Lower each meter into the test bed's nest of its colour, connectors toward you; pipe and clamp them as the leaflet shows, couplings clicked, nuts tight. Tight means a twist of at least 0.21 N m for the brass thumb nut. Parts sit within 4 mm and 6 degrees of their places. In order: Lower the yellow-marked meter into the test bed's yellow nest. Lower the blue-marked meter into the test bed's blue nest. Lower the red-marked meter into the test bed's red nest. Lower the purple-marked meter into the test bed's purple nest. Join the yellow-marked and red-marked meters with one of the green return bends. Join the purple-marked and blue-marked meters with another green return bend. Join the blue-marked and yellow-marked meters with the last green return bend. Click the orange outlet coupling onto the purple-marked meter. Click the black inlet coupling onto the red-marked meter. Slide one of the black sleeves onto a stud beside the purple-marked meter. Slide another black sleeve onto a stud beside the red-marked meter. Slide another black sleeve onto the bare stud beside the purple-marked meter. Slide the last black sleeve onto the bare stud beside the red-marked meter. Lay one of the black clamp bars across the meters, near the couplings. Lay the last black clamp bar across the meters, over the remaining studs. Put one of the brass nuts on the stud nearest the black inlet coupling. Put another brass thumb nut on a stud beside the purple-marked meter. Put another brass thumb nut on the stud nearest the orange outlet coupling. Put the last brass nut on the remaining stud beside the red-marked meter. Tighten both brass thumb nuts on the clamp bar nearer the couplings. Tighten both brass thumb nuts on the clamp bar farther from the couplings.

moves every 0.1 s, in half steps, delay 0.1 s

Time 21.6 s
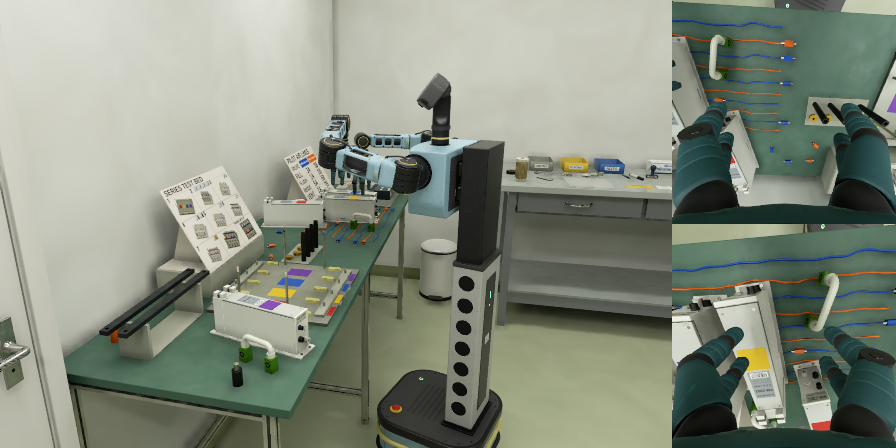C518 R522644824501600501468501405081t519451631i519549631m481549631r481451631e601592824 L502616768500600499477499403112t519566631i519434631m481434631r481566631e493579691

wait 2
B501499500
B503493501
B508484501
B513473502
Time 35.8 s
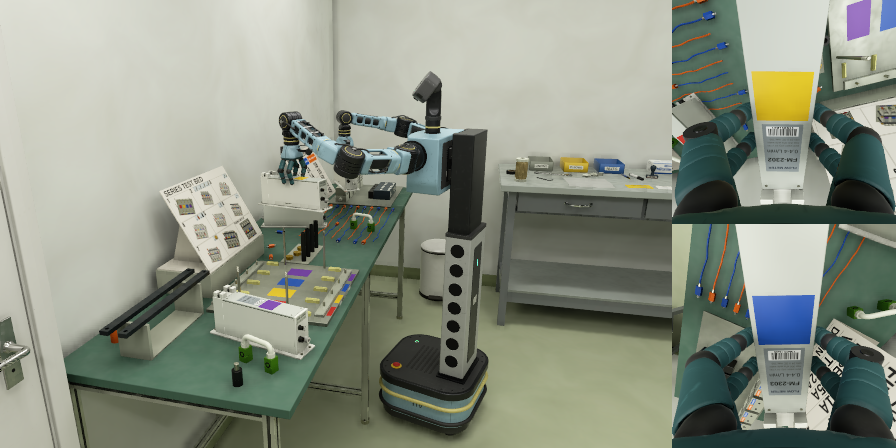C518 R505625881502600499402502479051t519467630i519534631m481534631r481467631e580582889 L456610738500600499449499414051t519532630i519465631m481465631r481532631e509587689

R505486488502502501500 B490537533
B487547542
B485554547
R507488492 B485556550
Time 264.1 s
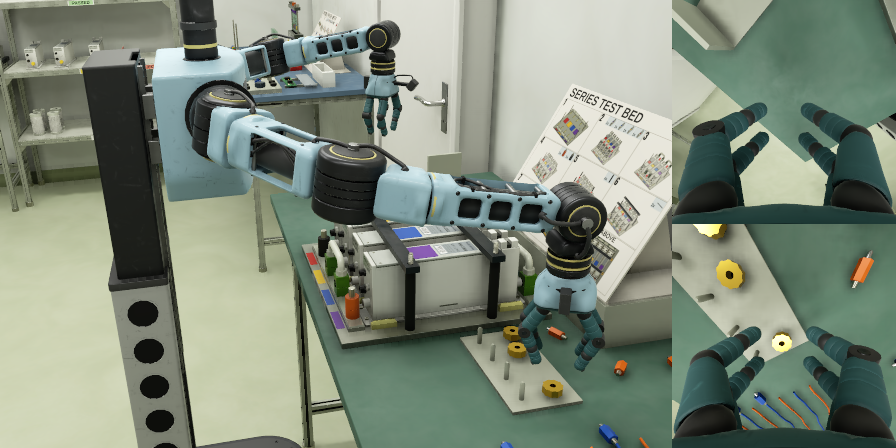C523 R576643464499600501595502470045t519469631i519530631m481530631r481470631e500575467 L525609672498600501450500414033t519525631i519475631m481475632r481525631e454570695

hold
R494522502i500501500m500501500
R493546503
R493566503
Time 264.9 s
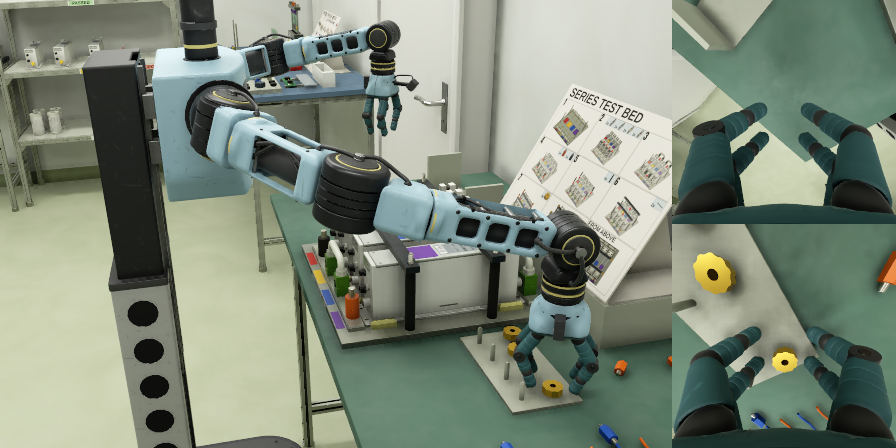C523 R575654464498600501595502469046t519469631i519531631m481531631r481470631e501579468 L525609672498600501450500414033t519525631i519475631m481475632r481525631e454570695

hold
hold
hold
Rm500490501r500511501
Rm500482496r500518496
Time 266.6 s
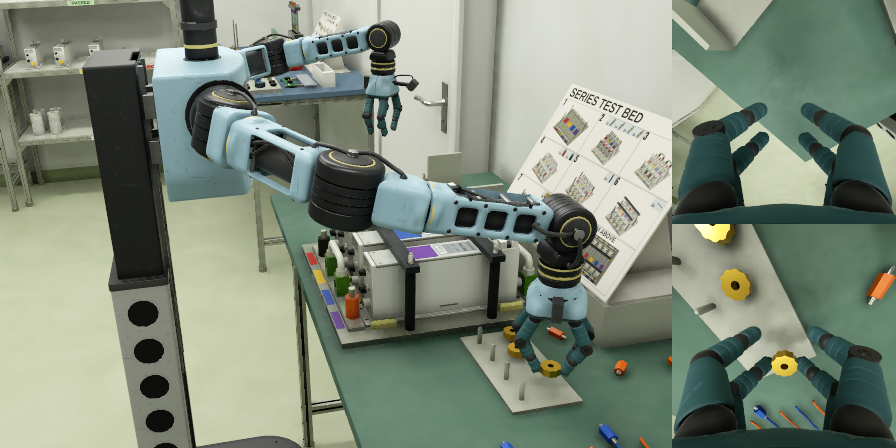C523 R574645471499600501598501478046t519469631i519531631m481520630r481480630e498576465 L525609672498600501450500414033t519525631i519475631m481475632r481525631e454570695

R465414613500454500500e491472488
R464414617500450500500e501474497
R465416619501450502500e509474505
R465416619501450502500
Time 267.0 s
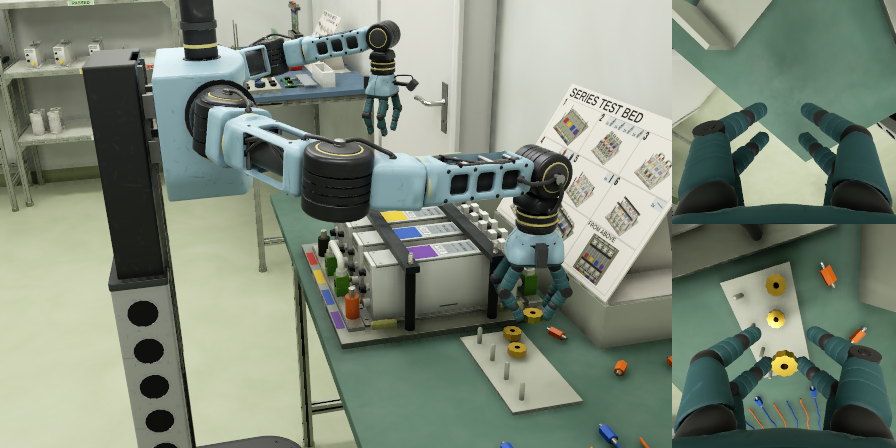C523 R570634486499600500600501500046t519469631i519531631m481520630r481480630e497572463 L525609672498600501450500414033t519525631i519475631m481475632r481525631e454570695

R463418620501450502500
R465416619501450502500
R466418616501450502500
R470424609501456502500
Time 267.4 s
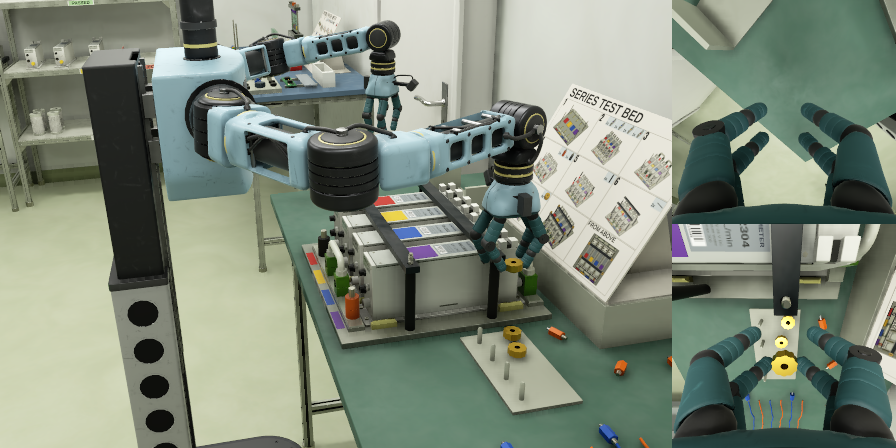C523 R565620507499600500596501529046t519469631i519531631m481520630r481480630e500569466 L525609672498600501450500414033t519525631i519475631m481475632r481525631e454570695

R474436592501462502500
R482456563
R490476534501486502500
R494490513
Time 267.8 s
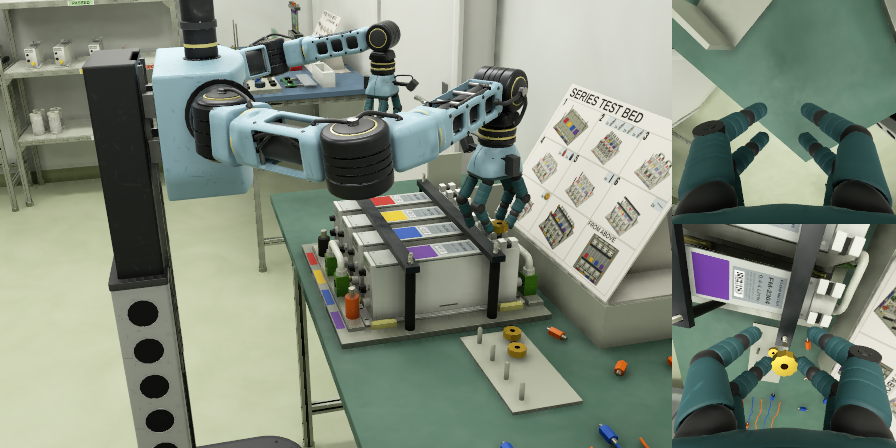C523 R563612518499600500590501544046t519469631i519531631m481520630r481480630e504567470 L525609672498600501450500414033t519525631i519475631m481475632r481525631e454570695

hold
hold
hold
R497518499
R497538497
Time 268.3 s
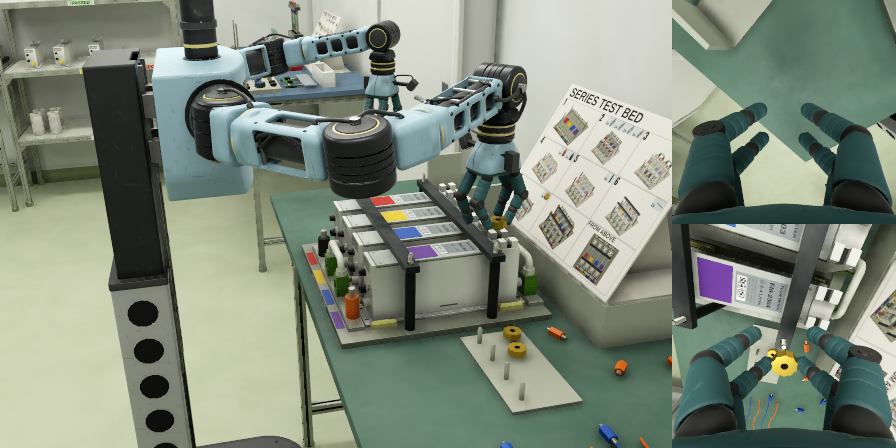C523 R563612519498600500589502545046t519469631i519531631m481520630r481480630e504567471 L525609672498600501450500414033t519525631i519475631m481475632r481525631e454570695

R495548498
R495544498
R497530499
R497516499
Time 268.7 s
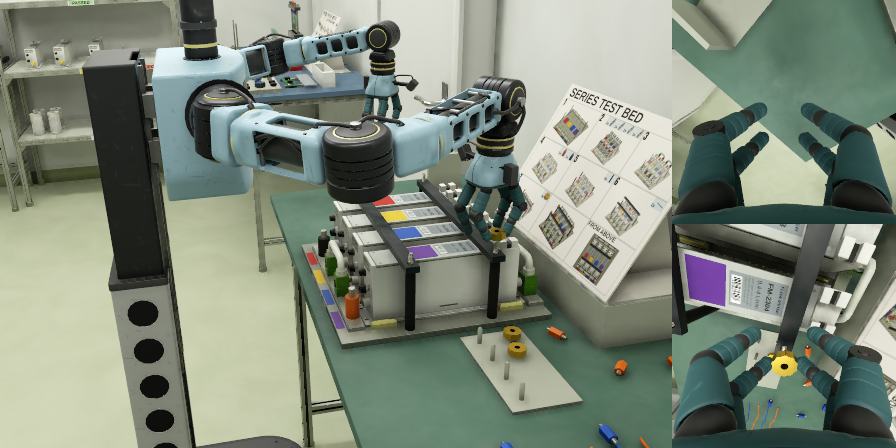C523 R562618519498600500589502545046t519469631i519531631m481520630r481480630e504569470 L525609672498600501450500414033t519525631i519475631m481475632r481525631e454570695

hold
hold
hold
R497508499
R497514499e500500500
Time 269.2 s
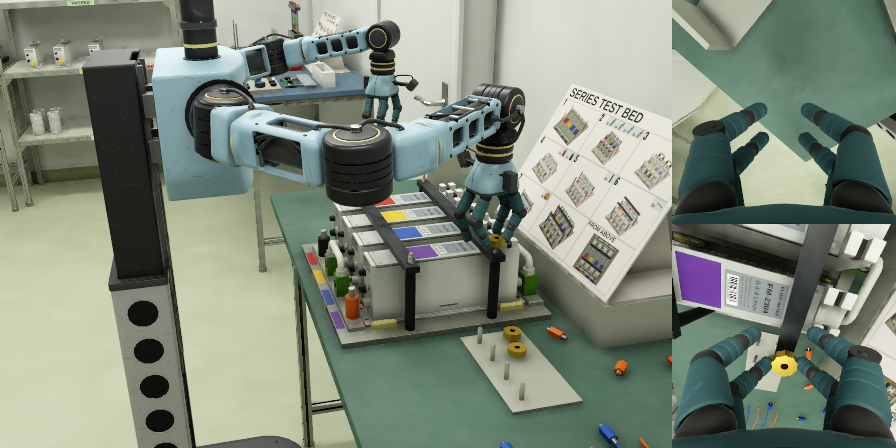C523 R562620519498600500589502545046t519469631i519531631m481520630r481480630e504569470 L525609672498600501450500414033t519525631i519475631m481475632r481525631e454570695

R497514499e500498500
R497508499
hold
hold
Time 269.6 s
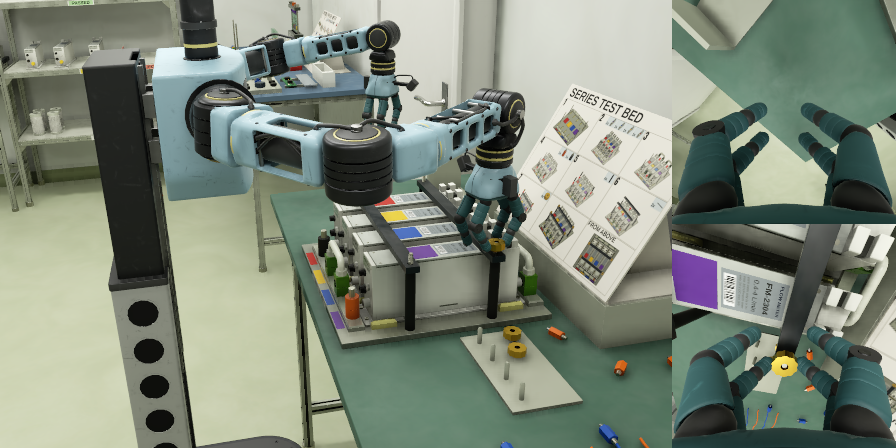C523 R562622519498600500589502545046t519469631i519531631m481520630r481481630e504569470 L525609672498600501450500414033t519525631i519475631m481475632r481525631e454570695

hold
Rm500487496r500512496
Rm500496499r500504499
Rt500499500i500501500m500501500r500499500
R497496499502498499500t500498500i500502500m500502500r500498500
R497468493502488499500t500499500i500499500r500498500
R499440481500474500500t500501500m500501500
R501436459500444500500t500501500
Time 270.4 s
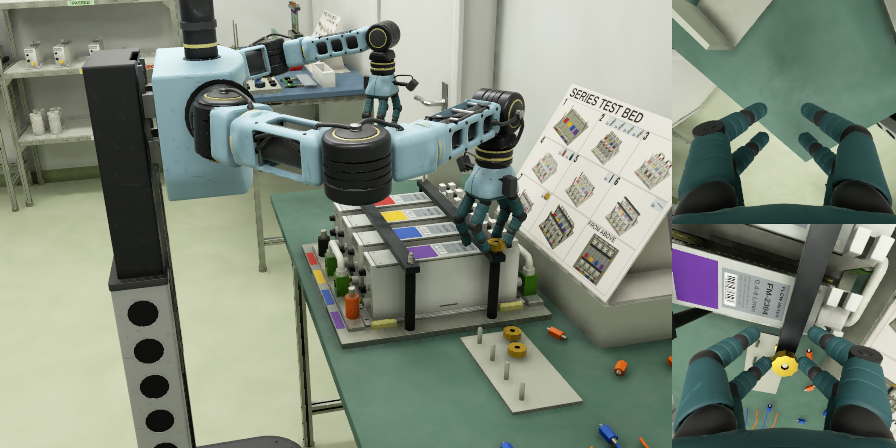C523 R562620518498600500588501548047t519468631i519532631m481523630r481478630e503568469 L525609672498600501450500414033t519525631i519475631m481475632r481525631e454570695

R502454435500416500500m500506500r500493500
R505480419500394500500r500492500
R504500411500384500500m500506501
R505516408500382500500
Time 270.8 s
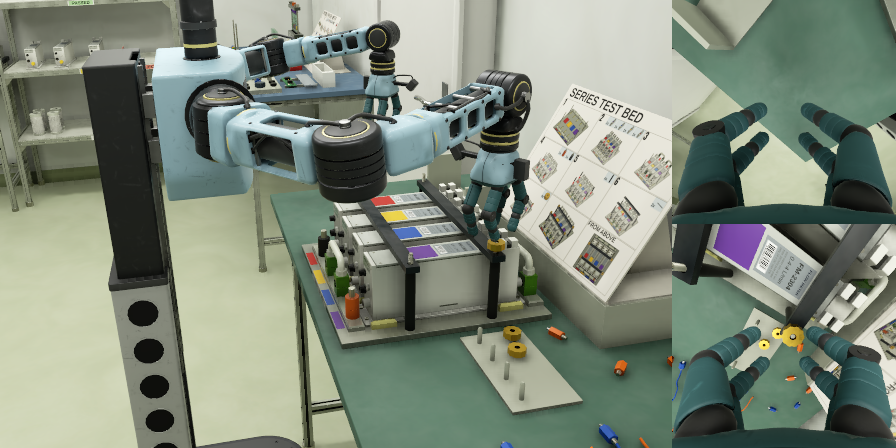C523 R564613512498600500566501575045t519469631i519531631m481527630r481474631e500567467 L525609672498600501450500414033t519525631i519475631m481475632r481525631e454570695

R503530409500380500500
R503552409499380498500m500501500
R502574411499384498500m500501500e474510478
R502600422499400498500r500499501e479516485
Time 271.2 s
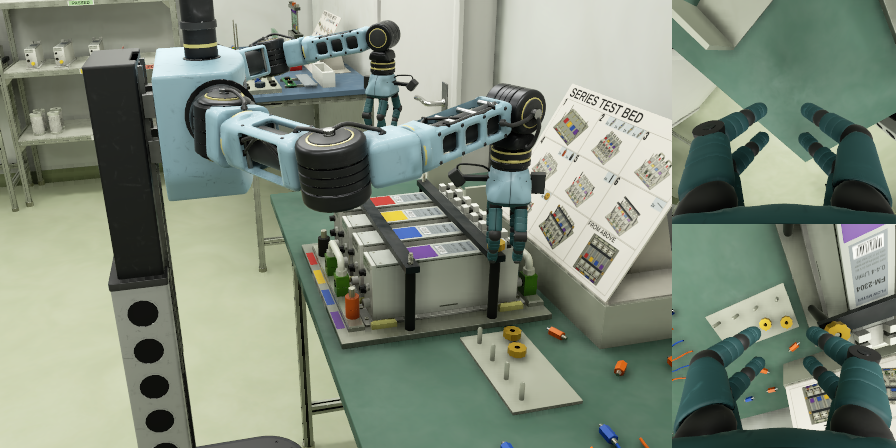C523 R565617499498600500508500600045t519469631i519530631m481530631r481470631e495568462 L525609672498600501450500414033t519525631i519475631m481475632r481525631e454570695

R501618437497418499500e488518492
R501620459497444499500
R501608476499466498500
R498576490
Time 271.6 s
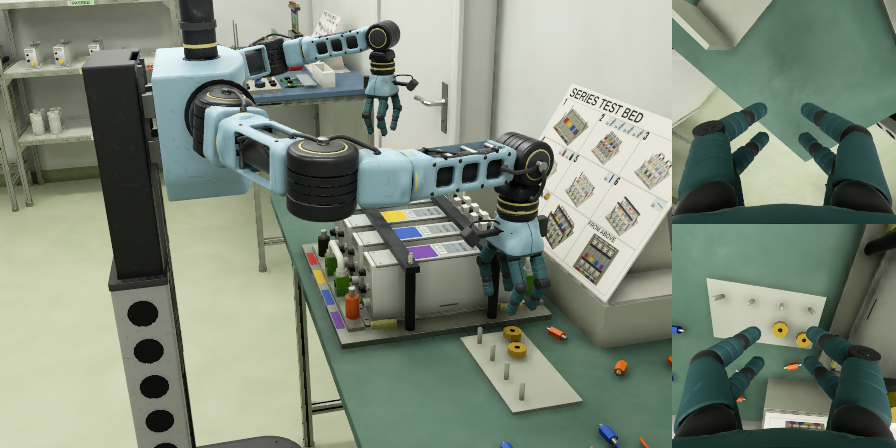C523 R565636489499600499458501591045t519469631i519530631m481530631r481469631e492572460 L525609672498600501450500414033t519525631i519475631m481475632r481525631e454570695

hold
hold
hold
hold
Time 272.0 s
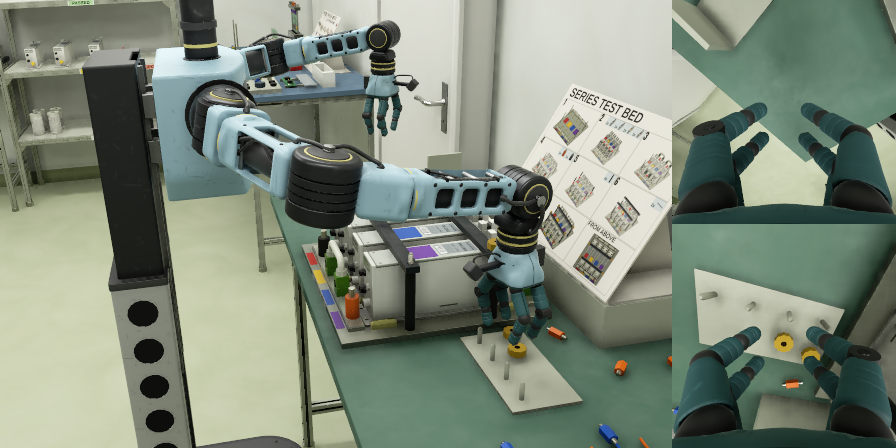C523 R565643488499600499454501589045t519469631i519530631m481530631r481469631e492573460 L525609672498600501450500414033t519525631i519475631m481475632r481525631e454570695

hold
R500524500i500501500m500501500
R500548500
R500566500498500501500
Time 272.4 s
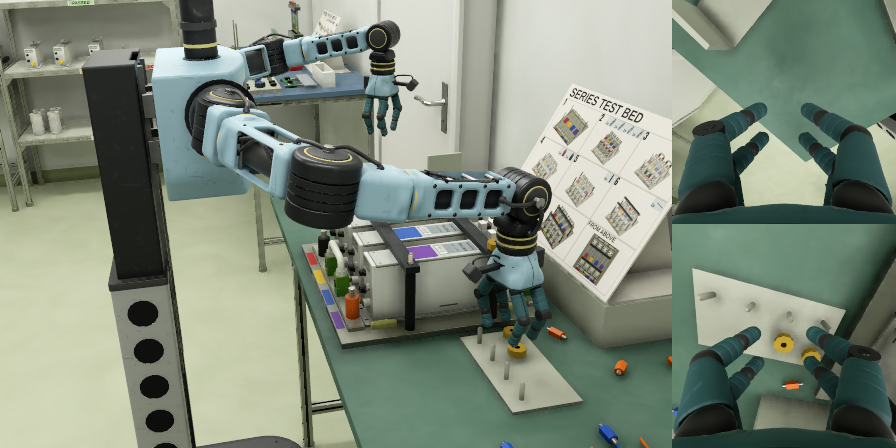C523 R565645488500600499454501589045t519469631i519531631m481530631r481469631e492573460 L525609672498600501450500414033t519525631i519475631m481475632r481525631e454570695

R498568501
R498548501
R496528501
hold
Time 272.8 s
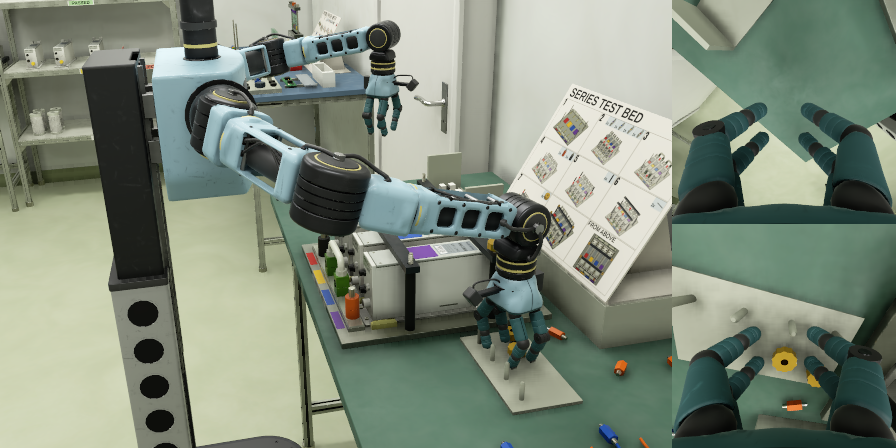C523 R565655488499600498454501589046t519469631i519531631m481531631r481469631e494577462 L526609672498600501450500414033t519525631i519475631m481475632r481525631e454570695

hold
hold
hold
Rm500489501r500512500
Rm500482496r500518496
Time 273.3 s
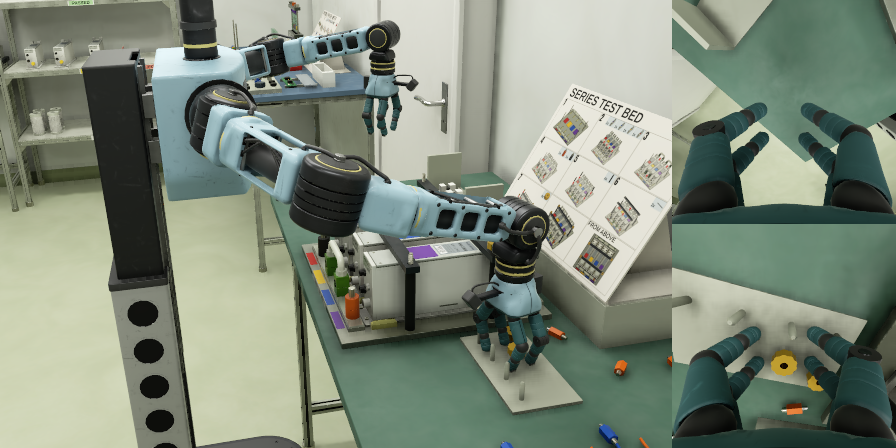C523 R565655488499600498454501589046t519469631i519531631m481531631r481469631e494577462 L525609672498600501450500414033t519525631i519475631m481475632r481525631e454570695

Rm500482496r500518496
Rm500482494r500517494
Rm500483494r500517494
hold
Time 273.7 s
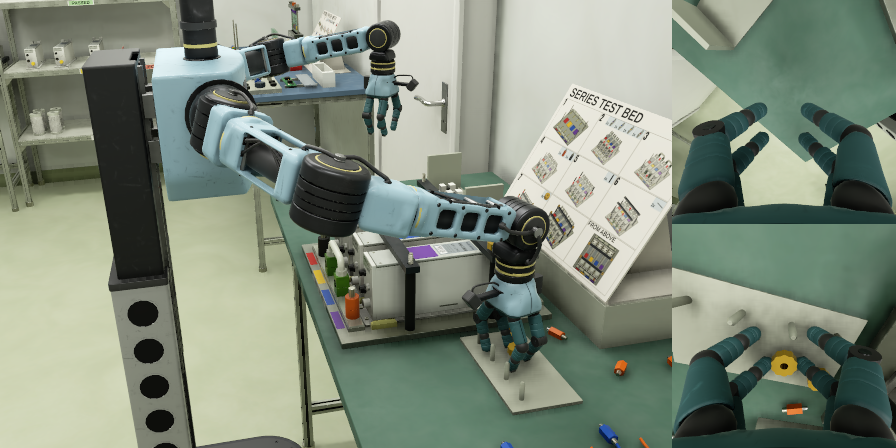C523 R565655488499600498454501589046t519469631i519531631m481520630r481480630e494577462 L525609672498600501450500414033t519525631i519475631m481475632r481525631e454570695

hold
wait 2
R494462502
R489426504500498500500
R471390514500490500500
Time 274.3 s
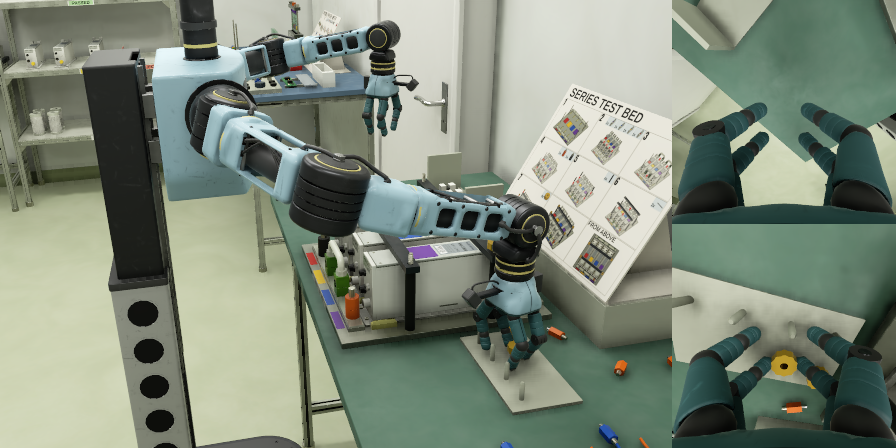C523 R565653488499600498454501589046t519469631i519531631m481520630r481480630e494576462 L526609672498600501450500414033t519525631i519475631m481475632r481525631e454570695

R451374523500482500500
R426376536500472500500
R405386544500466500500
R390400549501460502500
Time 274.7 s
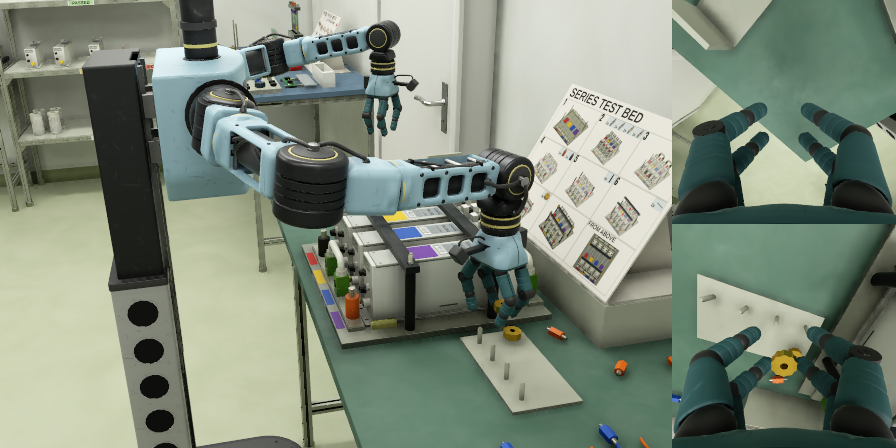C523 R556633493501600498444502583046t519469631i519531631m481520630r481480630e486570456 L525609672498600501450500414033t519525631i519475631m481475632r481525631e454570695

R382408555501456502500
R378414556501454502500
R378420556501454502500
R389428550501458502500
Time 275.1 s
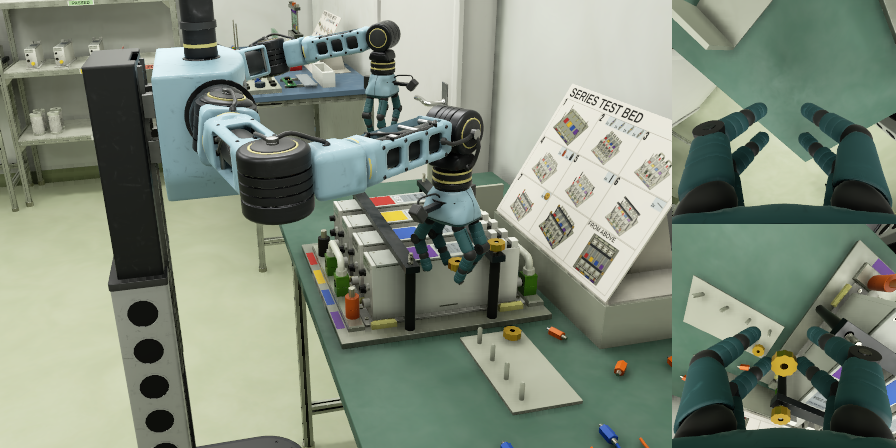C523 R537619502502600498426503567046t519469631i519531631m481520630r481480630e476567451 L525609672498600501450500414033t519525631i519475631m481475632r481525631e454570695

R404440544501464504500
R434460528501476504500
R461478515
hold
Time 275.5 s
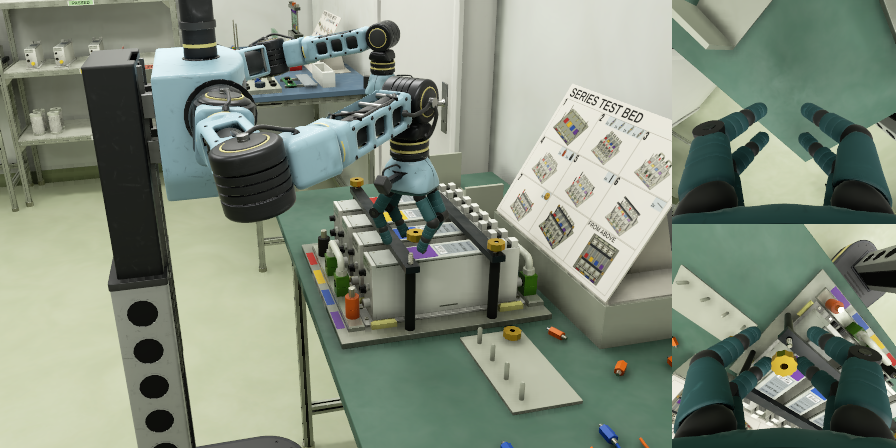C523 R526612507502600498417503556046t519469631i519531631m481520630r481480630e472566450 L525609672498600501450500414033t519525631i519475631m481475632r481525631e454570695

hold
hold
hold
R497518499500498500500
R497538499
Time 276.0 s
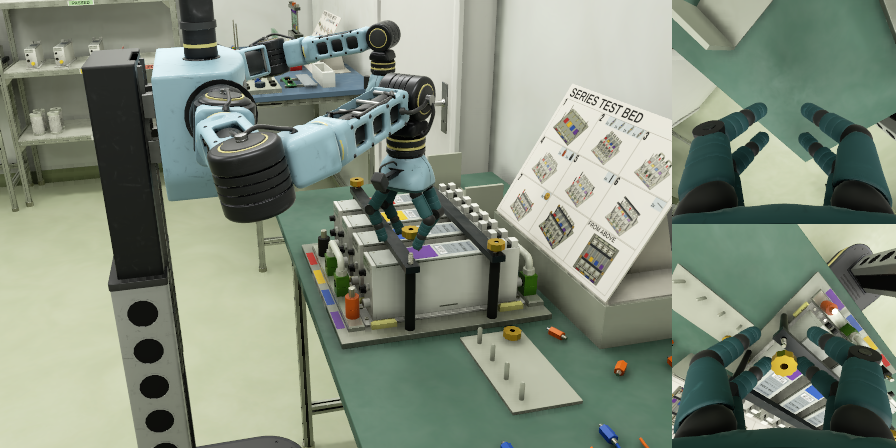C523 R524611508501600499416501555046t519469631i519531631m481520630r481480630e471566450 L525609672498600501450500414033t519525631i519475631m481475632r481525631e454570695

R497550499
R497546499500498500500
R497530499
hold
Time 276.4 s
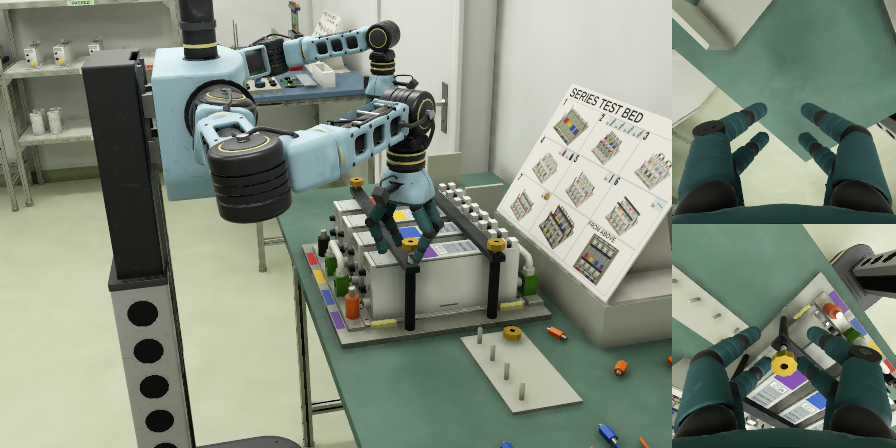C523 R524618508501600499416501554046t519469631i519531631m481520630r481480630e471566450 L525609672498600501450500414033t519525631i519475631m481475632r481525631e454570695

hold
hold
hold
R498508501
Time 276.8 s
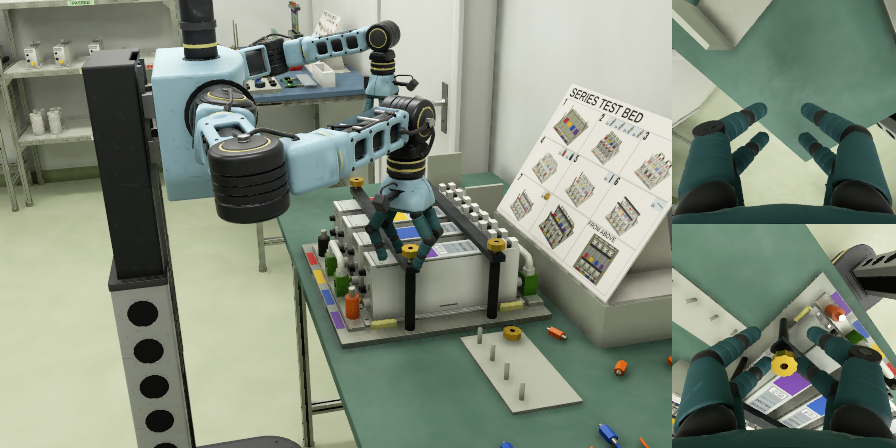C523 R524620508501600499416501553046t519469631i519531631m481520630r481480630e470566450 L525609672498600501450500414033t519525631i519475631m481475632r481525631e454570695

R498516501
R498516501
hold
hold
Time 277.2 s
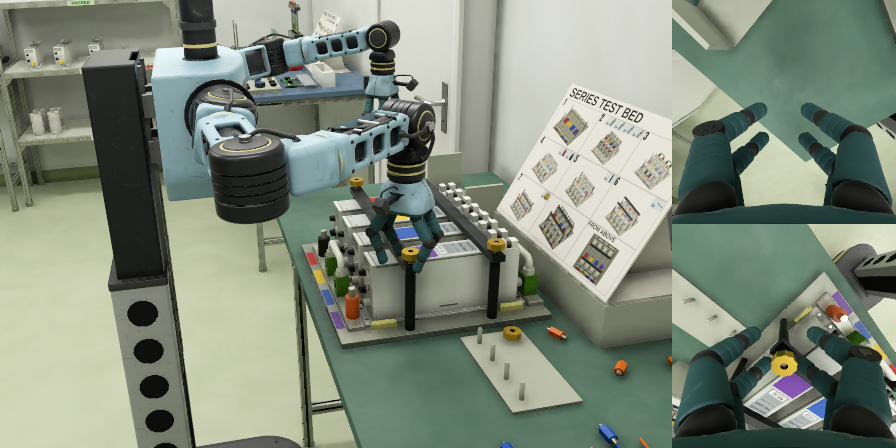C523 R524621508501600499416501554046t519469631i519531631m481520630r481480630e471566450 L525609672498600501450500414033t519525631i519475631m481475632r481525631e454570695

R496502500
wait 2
R496500500m500488496r500513496
Rm500496499r500504499
R497500499t500499500i500501500m500501500r500499500
R497496499t500497500i500503500m500503500r500497500
R501470497t500499500i500499500r500498500
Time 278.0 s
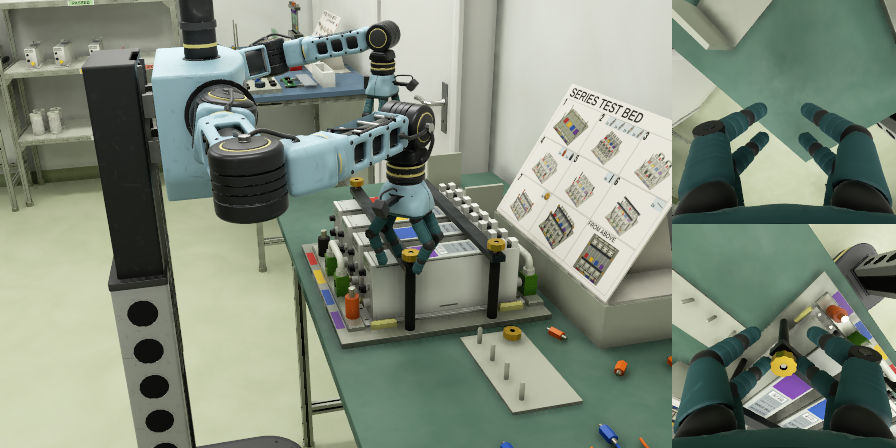C523 R524622508501600499416501554047t519469631i519531631m481521630r481478631e470566450 L525609672498600501450500414033t519525631i519475631m481475632r481525631e454570695

R509444496500496500500i500499500
R539438491500486500500t500501500
R571452485500474500500t500501500m500507500r500494500
R598488481500466500500m500507501r500493500
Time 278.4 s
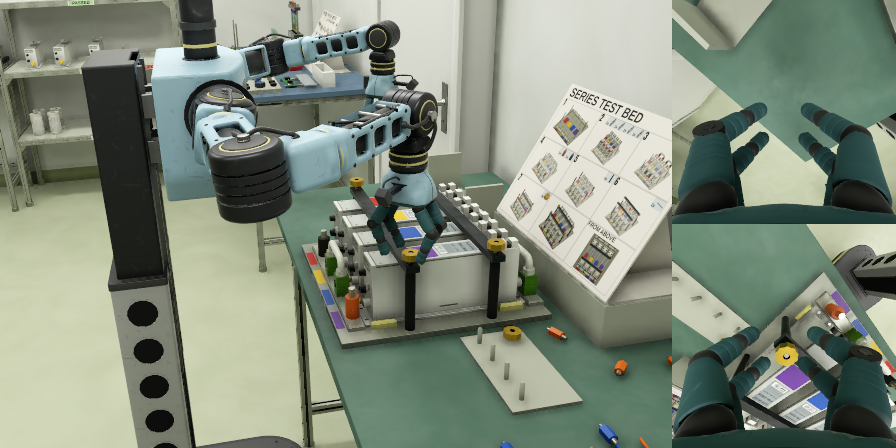C523 R527615507501600499414501551047t519468631i519531631m481523630r481477631e474566451 L525609672498600501450500414033t519525631i519475631m481475632r481525631e454570695

R612524480500462500500m500507501e571508528 Le503500501
R618550477499460498500e574512531
R618564477499460498500r500498500e572512536
R615570476499460496500e572514541
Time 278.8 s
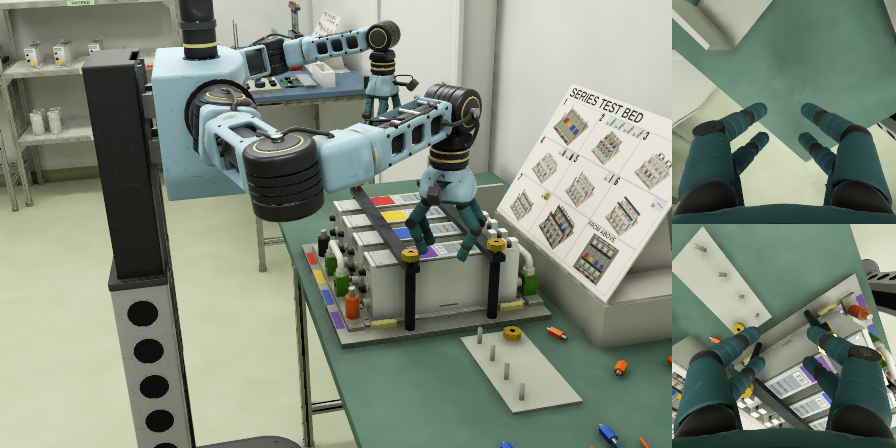C523 R544618504500600500405500532047t519468631i519531631m481530631r481470631e485568455 L526609672498600501450500414033t519525631i519475631m481475632r481525631e454570695

R612574478499462496500m500501500
R602584480499464496500
R588594483499470496500
R562596489498478494500
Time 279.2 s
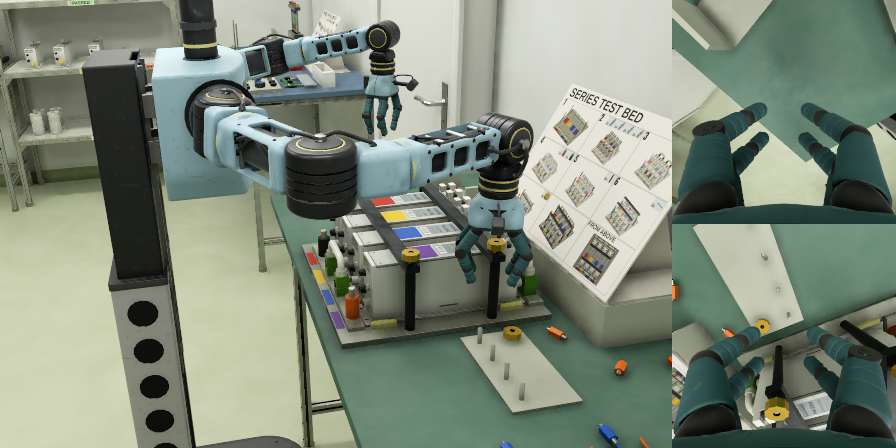C523 R559628501499600500401499515047t519468631i519531631m481531631r481469631e493570460 L525609672498600501450500414033t519525631i519475631m481475632r481525631e454570695

R538588494498486494500
R517562495
R506536498499496496500
hold
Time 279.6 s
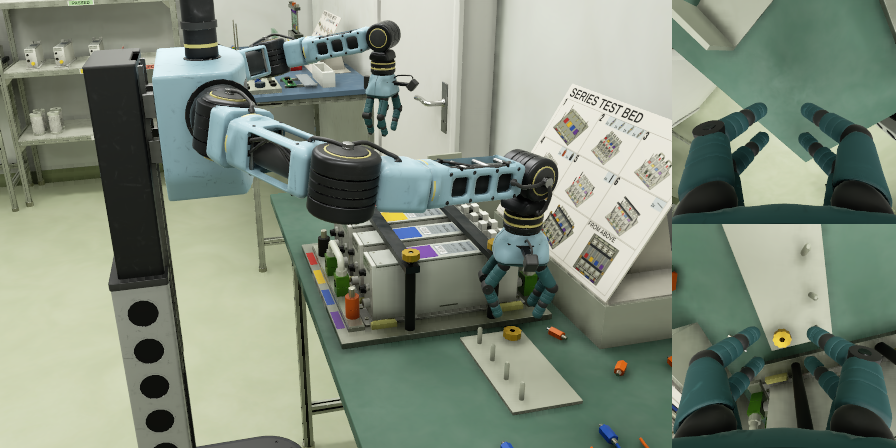C523 R567641500500600499400500505047t519468631i519531631m481531631r481469631e499574465 L525609672498600501450500414033t519525631i519475631m481475632r481525631e454570695

hold
hold
hold
R498524501
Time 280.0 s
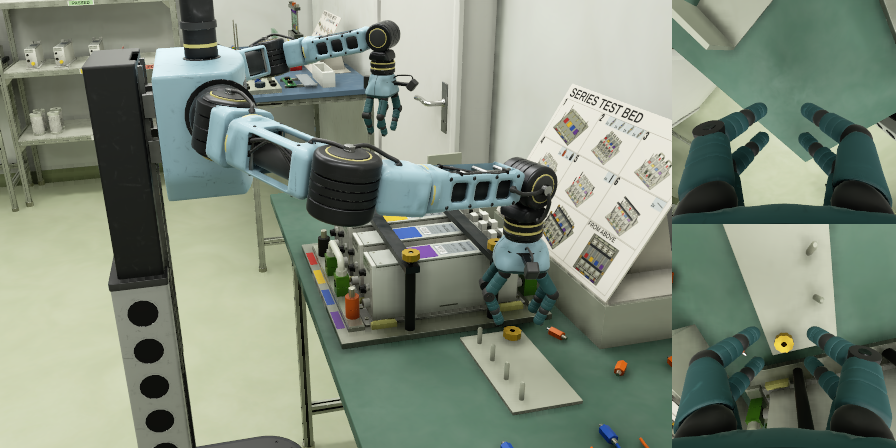C523 R567643499501600499400501504047t519468631i519531631m481531631r481469631e499575466 L525609672498600501450500414033t519525631i519475631m481475632r481525631e454570695

R498548501
R498566501
R497568499
R497548499
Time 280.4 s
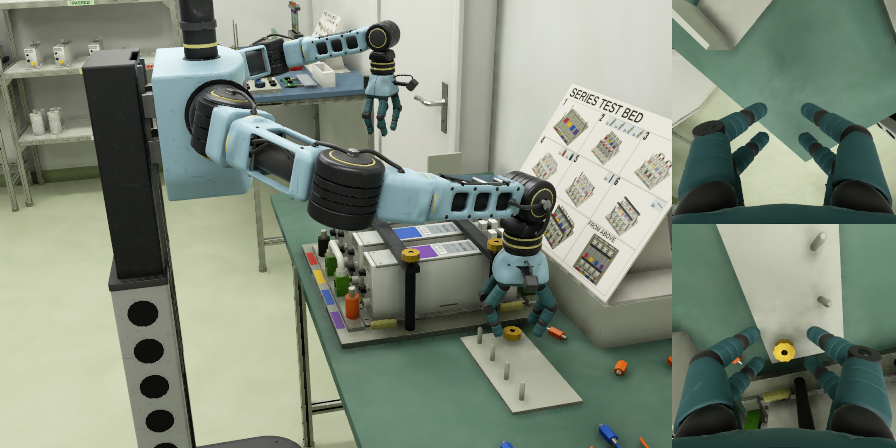C523 R568650500501600499400501504047t519468631i519531631m481531631r481469631e499577467 L525609672498600501450500414033t519525631i519475631m481475632r481525631e454570695

hold
hold
hold
hold
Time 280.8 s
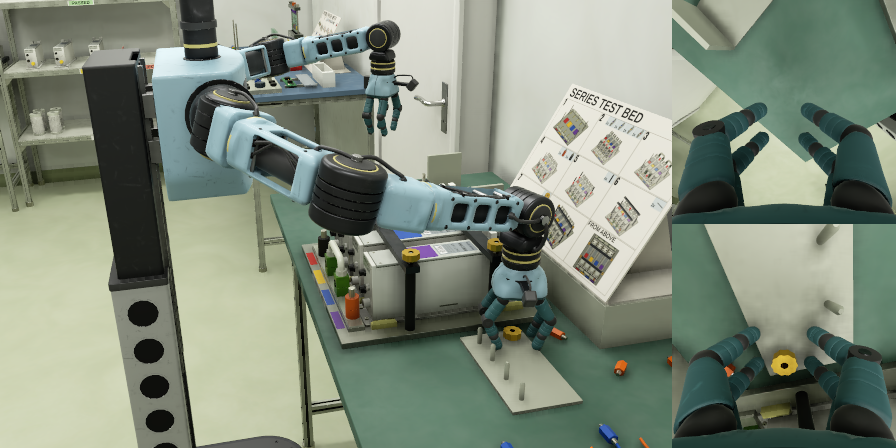C523 R567655499501600499400501504047t519468631i519531631m481531631r481469631e500579467 L525609672498600501450500414033t519525631i519475631m481475632r481525631e454570695

Rm500492500r500508501
Rm500489501r500510501
Rm500482496r500518496
Rm500482495r500518495
Rm500483494r500517494
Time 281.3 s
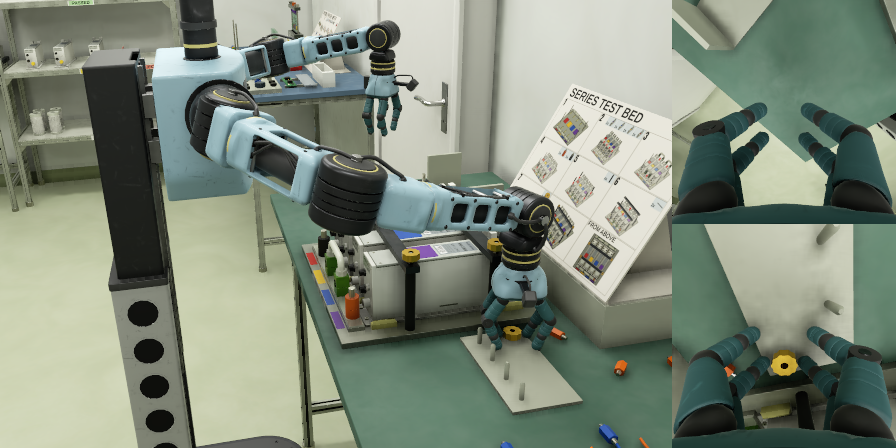C523 R568655499501600499400501504047t519468631i519531631m481521631r481479631e500579467 L525609672498600501450500414033t519525631i519475631m481475632r481525631e454570695

Rm500483494r500517494
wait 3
R498464501
R499428503
R499390503e496464489
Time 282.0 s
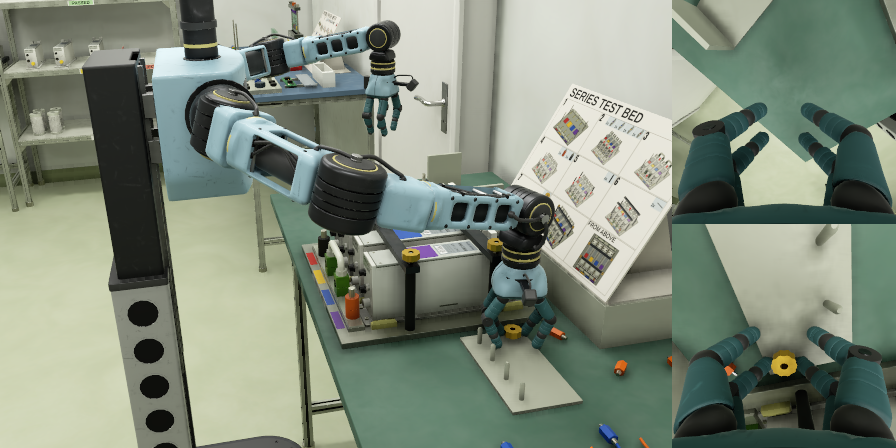C523 R568653499501600499400501504047t519468631i519531631m481520630r481480630e500578467 L525609672498600501450500414033t519525631i519475631m481475632r481525631e454570695

R498368501e496456489
R496356501
R496350501
R495352510
